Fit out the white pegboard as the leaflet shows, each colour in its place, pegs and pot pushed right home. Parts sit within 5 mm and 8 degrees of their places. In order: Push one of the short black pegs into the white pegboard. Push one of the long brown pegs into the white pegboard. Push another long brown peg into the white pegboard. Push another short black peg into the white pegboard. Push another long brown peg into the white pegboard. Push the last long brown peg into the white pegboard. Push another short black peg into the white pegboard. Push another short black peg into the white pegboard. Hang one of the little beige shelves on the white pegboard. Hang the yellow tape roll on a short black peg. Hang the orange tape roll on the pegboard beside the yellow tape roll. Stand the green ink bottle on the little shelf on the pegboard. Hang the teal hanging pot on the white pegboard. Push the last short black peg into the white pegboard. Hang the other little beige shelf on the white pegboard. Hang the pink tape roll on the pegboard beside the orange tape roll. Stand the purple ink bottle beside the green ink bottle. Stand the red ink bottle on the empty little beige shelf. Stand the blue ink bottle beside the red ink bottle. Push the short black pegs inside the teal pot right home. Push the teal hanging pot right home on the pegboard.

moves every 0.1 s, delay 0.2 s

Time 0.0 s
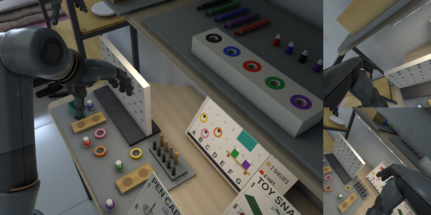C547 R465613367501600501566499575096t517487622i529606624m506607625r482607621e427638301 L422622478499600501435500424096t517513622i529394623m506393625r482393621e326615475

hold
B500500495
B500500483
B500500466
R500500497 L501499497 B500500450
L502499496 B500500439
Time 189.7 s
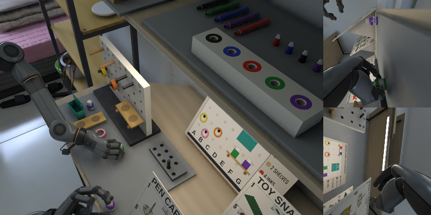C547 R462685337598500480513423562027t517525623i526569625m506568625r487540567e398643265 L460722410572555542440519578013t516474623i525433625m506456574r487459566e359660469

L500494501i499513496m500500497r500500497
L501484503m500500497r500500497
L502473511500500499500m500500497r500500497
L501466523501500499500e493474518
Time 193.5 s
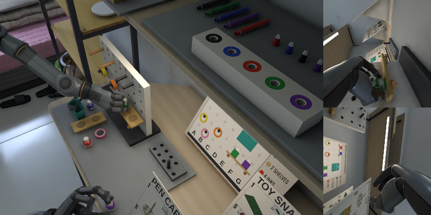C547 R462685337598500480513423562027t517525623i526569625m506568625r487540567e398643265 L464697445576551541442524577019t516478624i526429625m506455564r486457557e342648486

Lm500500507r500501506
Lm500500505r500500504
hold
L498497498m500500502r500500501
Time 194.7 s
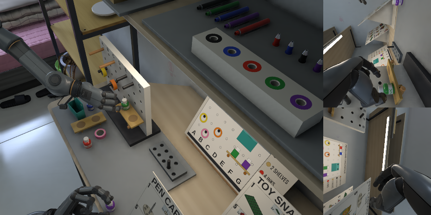C547 R462684337598500480513423562027t517525623i526569625m506568625r487540567e398643265 L457690441576551541442525577026t517483624i526425625m506456575r487460567e338642489

hold
Lt500495500i500506500
hold
Lt500495500i500506500
Lt500496500i500506500
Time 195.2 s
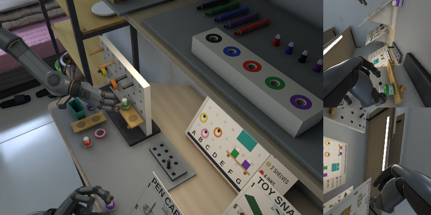C547 R462684337598500480513423562027t517525623i526569625m506568625r487540567e398643265 L457690441576551541442524577022t517481624i526427625m506456575r487460567e338642489

Lt500496500i500506500
Lt500496500i500506500
Lt500496500i500506500
Lt500495500i500506500
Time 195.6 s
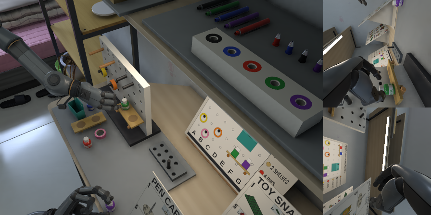C547 R462685337598500480513423562027t517525623i526569625m506568625r487540567e398643265 L457691441576551541442524577014t517476624i525435625m506456575r487460567e338642489

Li500506500
Lt499495500i499507500
Lt499495500i499507500
Lt500495500i500507499
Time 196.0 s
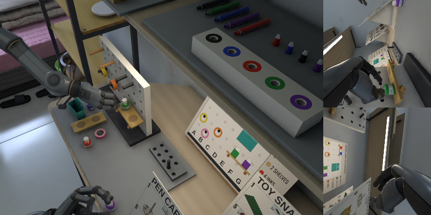C547 R462684337598500480513423562027t517525623i526569625m506568625r487540567e398643265 L457691441576551541442524577005t517471624i524442625m506456575r487460567e338642489

Lt500495500
Lt501495500
L500496499501500500500t500495500e502493500
L501490497503501500500t500495500e503487500
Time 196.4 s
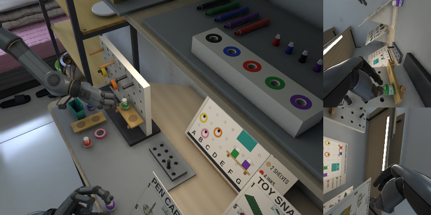C547 R462684337598500480513423562027t517525623i526569625m506568625r487540567e398643265 L457691441576551541442524577000t517465624i524449625m506456575r487460567e338642489

L502483494505501499500e505483499
L502477490508501498500t501495498i500504498m500500499r500500499
L502471487511502498500t501491497i499510497m500500497r500500497
L501467486514502498500t502487495i499514495
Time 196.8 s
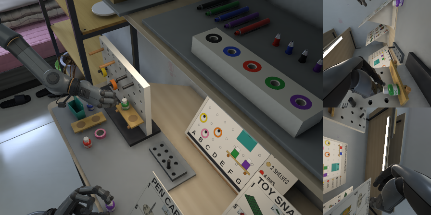C547 R462684337598500480513423562027t517525623i526569625m506568625r487540567e398643265 L458687439576549542443522579000t517461624i524449625m506456575r487460567e340637489

L501468488514502497500m500500497r500500497
L504474491512502497500t502489497i499510496m500500497r500500497e508474493
L507482496510501498500t502492498i500505498m500500497r500500497e508480493
L509489501507501499500t502493498i500504498m500500497
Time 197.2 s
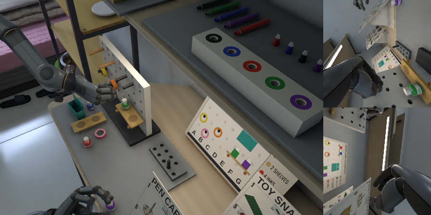C547 R462684337598500480513423562027t517525623i526569625m506568625r487540567e398643265 L458673434580537548446508584000t516460623i524452624m506456572r487460564e344626487

L509496503504501500500t502495499i500502499m500500499r500499500
L508499504t502497499i500499500m500500502r500500502
L506500504t502497500m500500504r500500503
L504499503i500498501m500500504r500501504
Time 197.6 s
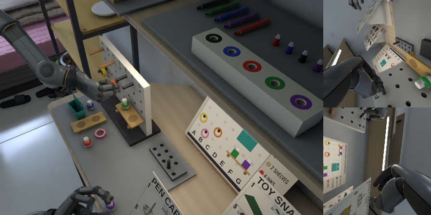C547 R462685337598500480513423562027t517525623i526569625m506568625r487540567e398643265 L462667434581530550447500585000t515461624i524452624m506456568r487459561e346620484

L503500502m500500503
L504500502t501496499m500500502r500500502
Lt502486495i499514494m500500499r500500499
L501500501t501490497i499510496m500500497r500500497
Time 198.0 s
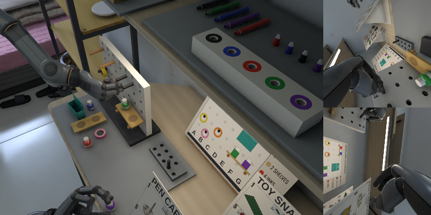C547 R462684337598500480513423562027t517525623i526569625m506568625r487540567e398643265 L464667435581530550447500585000t516461624i524450625m506456573r487460565e347621484

L500501500t502491497
Lt502491497i499510496m500500497r500500497
Lt503490497i499511496m500500497r500499498
Lt503489496i499512495m500500497r500499498
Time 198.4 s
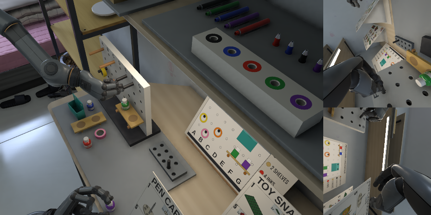C547 R462684337598500480513423562027t517525623i526569625m506568625r487540567e398643265 L464667435581530550447500585000t515459624i524450625m506456571r487460563e347621484

Lt503488496i499513494m500500497r500499498
Lt503490497i499509496m500499498r500499498
Lt502498500i500497501m500500501r500499500
Lt503498500m500500504r500501503
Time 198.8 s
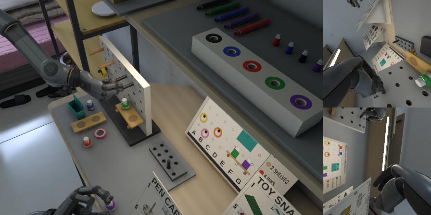C547 R462684337598500480513423562027t517525623i526569625m506568625r487540567e398643265 L464667435581530550447500585000t514460624i523454623m506456567r487459560e347621484

L500500501t504493498i500503499m500500505r500501504
L494501497t503490497i499507497
L487502494499499500500m500500501r500500501
L478505495498498501500t502493498i499506498
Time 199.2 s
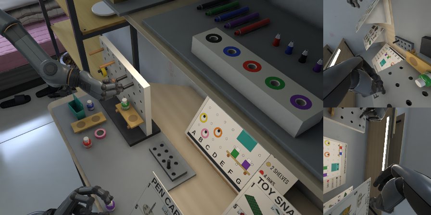C547 R461684337598500480513423562027t517525623i526569625m506568625r487540567e398643265 L464667435581530550448500585000t515459624i524450625m506456570r487459562e347621484

L472510499496498502500t503489496i499510496m500500499r500500499
L465516504495497503500t503489496m500500498r500500498e480502511
L461520509494497504500t503494498i500506498r500500499e475503512
L459524513494497504500t503492498i499508497m500500499e471506512
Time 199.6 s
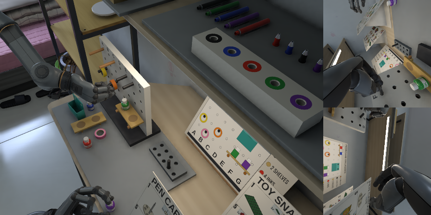C547 R462685337598500480513423562027t517525623i526569625m506568625r487540567e398643265 L453671433579534551445502584000t514457623i524450625m506456571r487459563e341622488

L460526514495496504500e470508512
L460526514495497504500t503496499i500503499m500500501r500500501
L460525515495497504500t503500500i500499500m500500503r500500502
L459525517495497504500m500500504r500500503
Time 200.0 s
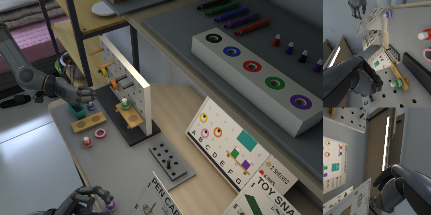C547 R462685337598500480513423562027t517525623i526569625m506568625r487540567e398643265 L437680438575542552441505581000t514458624i524451624m506456569r487459562e331624492

L460526517495497503500t503497499i500501499
L462527516495496504500t502497499i500499500m500500502r500500502
L464528516495496504500t502498500
L468527515494497504500m500500501
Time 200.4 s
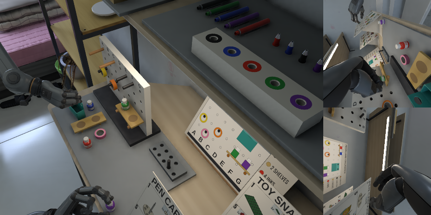C547 R462684337598500480513423562027t517525623i526569625m506568625r487540567e398643265 L417693446570550551437509577000t515460624i524451624m506456573r487459565e311628496

L473525515494497504500r500500501e479499498
L484520512496497504500t502497499m500500501e490499499
L493516509497498503500e497501500
L498509505
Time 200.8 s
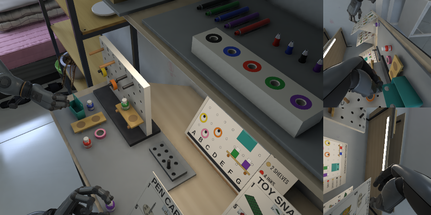C547 R461684337598500480513423562027t517525623i526569625m506568625r487540567e398643265 L404705453564558550433511573000t515461624i524451624m506456574r487459566e302628496

hold
hold
hold
hold
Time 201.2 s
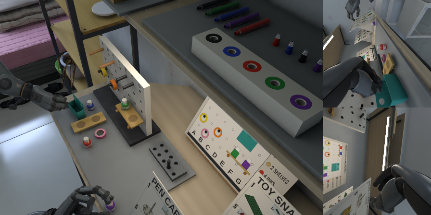C547 R462685337598500480513423562027t517525623i526569625m506568625r487540567e398643265 L403708454562561550432511572000t515461624i524451624m506456575r487459566e302629496

hold
hold
hold
hold
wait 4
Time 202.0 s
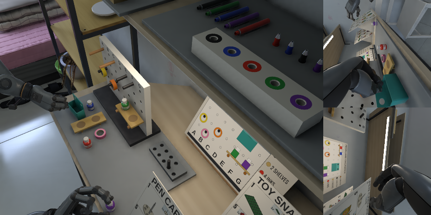C547 R462684337598500480513423562027t517525623i526569625m506568625r487540567e398643265 L403708454562561550432511572000t515460624i524451624m506456575r487459566e302629496

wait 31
Lt502496499
hold
Li500499500
Lt502495499i500501500
hold
Lt503494498i500502499m500500499
Lt503490497i500507497m500500498r500500498
Lt504482493i499516492m500500497r500500497
Lt506471486i498528484m500500497
Lt506472487i498527485m500500497r500500497
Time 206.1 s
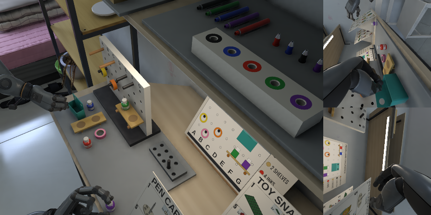C547 R462684337598500480513423562027t517525623i526569625m506568625r487540567e398643265 L403708454562561550432511572000t515458623i524450625m506456574r487459566e302629496

Lt506484494i499515493m500500499r500500499
Lt500521505i502475507m500501501r500500501
Lt502551505i505446506m500501504r500500504
Lt504557502i506442503
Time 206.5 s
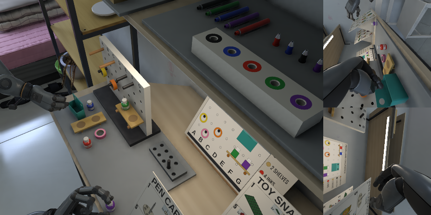C547 R462684337598500480513423562027t517525623i526569625m506568625r487540567e398643265 L403708454562561550432511572000t512450620i523460621m506455571r487459563e302629496

Lt505546498
Lt503523495i502480495
hold
hold
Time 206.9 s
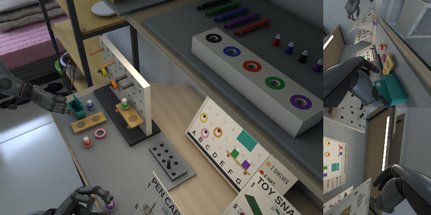C547 R462684337598500480513423562027t517525623i526569625m506568625r487540567e398643265 L403708454562561550432511572062t516507624i528401626m506457575r487459566e302629496

hold
hold
Lt500501500
hold
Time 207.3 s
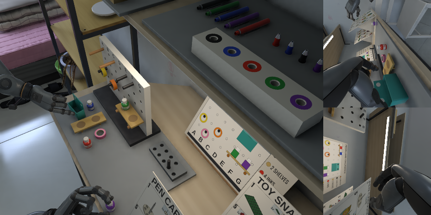C547 R462684337598500480513423562027t517525623i526569625m506568625r487540567e398643265 L403708454562561550432511572068t517512622i529399625m506456575r487459566e302629496

hold
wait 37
L503504502
L508510505
L510514507
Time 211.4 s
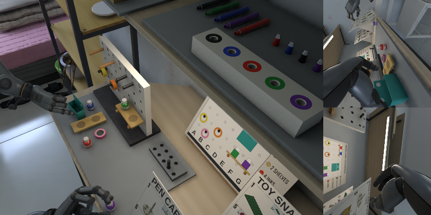C547 R462684337598500480513423562027t517525623i526569625m506568625r487540567e398643265 L404708455562561550432511572069t516513622i529398625m506456575r487459566e302629496

L510515507
L509514506
L507513506
L505508504
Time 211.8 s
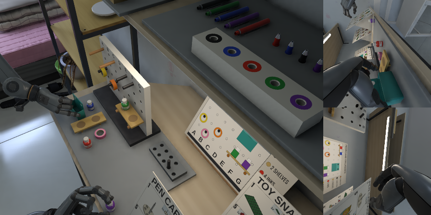C547 R462685337598500480513423562027t517525623i526569625m506568625r487540567e398643265 L408715458562561550432511572069t516513622i529398625m506456575r487459566e306633496

hold
L500500500
hold
hold
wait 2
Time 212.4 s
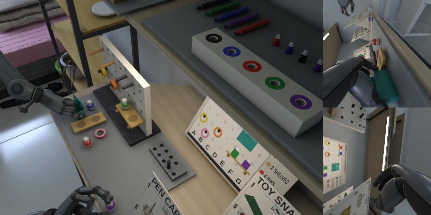C547 R462684337598500480513423562027t517525623i526569625m506568625r487540567e398643265 L409717459562561550432511572069t516513622i529397625m506456575r487459566e308635496

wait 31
Lt500491502i500502501
Lt500488502i499504501
hold
Lt500494500i499505500
Lt500496500
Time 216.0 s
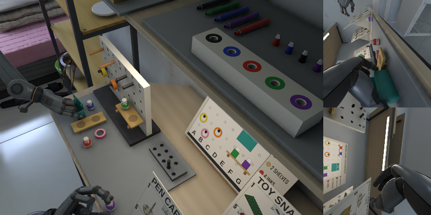C547 R462684337598500480513423562027t517525623i526569625m506568625r487540567e398643265 L409717459562561550432511572062t517506623i529399625m506456575r487459566e308635496

Lt500496500i500503499
Lt500494500i500503500
Lt500499500i500505500
Lt500496501i500504501
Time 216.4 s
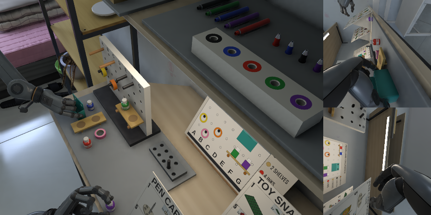C547 R462684337598500480513423562027t517525623i526569625m506568625r487540567e398643265 L409717459562561550432511572052t517499624i528404625m506456575r487459566e308635496

Lt500490501i499510502m500500497r500500498
Lt501482500i499515501r500500497
Lt501482500i499516501m500500497
L500499500m500500497r500500497
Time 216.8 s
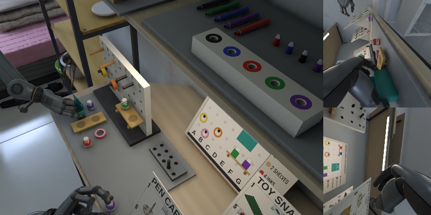C547 R462684337598500480513423562027t517525623i526569625m506568625r487540567e398643265 L409717459562561550432511572050t516498624i528406626m506456573r487459566e308635496

L502492500t502483500m500500497r500500497
L504483498m500500497
L511475494500501500500t503483500m500500497r500500497
L520471490500502500500e510487500
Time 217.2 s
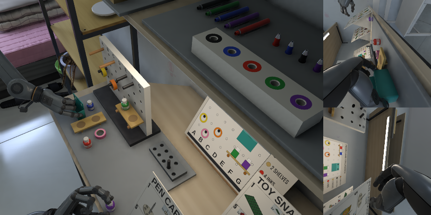C547 R462685337598500480513423562027t517525623i526569625m506568625r487540567e398643265 L410714459562561550432511572049t515497624i528407625m506456570r487459562e307633496

L526470486500503500500m500500497r500499497e518487499
L530469483500503500500e523487498
L533470482501503500500m500500497r500499498
L536470481500503499500
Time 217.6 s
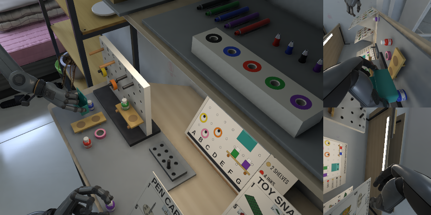C547 R461684337598500480513423562027t517525623i526569625m506568625r487540567e398643265 L418703455564561548434511574049t516497624i528407625m506456567r487459559e311629496

L534471481500502499500
L532471481500502500500m500499499r500499499
L532471482500503500500
L533472485500503500500
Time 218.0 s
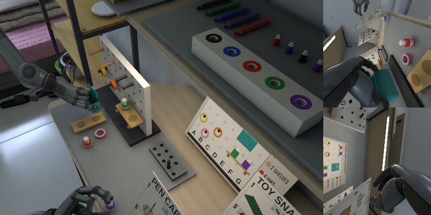C547 R462684337598500480513423562027t517525623i526569625m506568625r487540567e398643265 L433691446566560545437511577049t516497624i528407625m506456564r487458557e324624494

L533473486500503499500e527482487
L532477488500503499500e524483487
L526485494e518491490
L518492500500501500500e510498495
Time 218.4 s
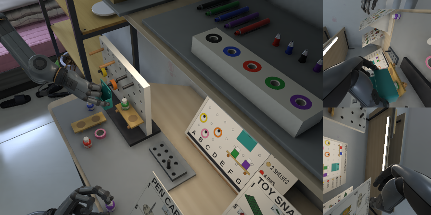C547 R462684337598500480513423562027t517525623i526569625m506568625r487540567e398643265 L449677438568560542440511580050t516497624i528407625m506455563r486457556e338615487

L509496502
hold
hold
hold
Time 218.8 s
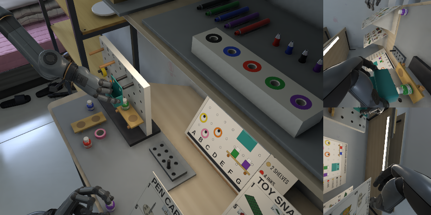C547 R462685337598500480513423562027t517525623i526569625m506568625r487540567e398643265 L456674438568560541442511580050t516497624i528407625m506455563r486457556e341614486

hold
hold
hold
L499500499
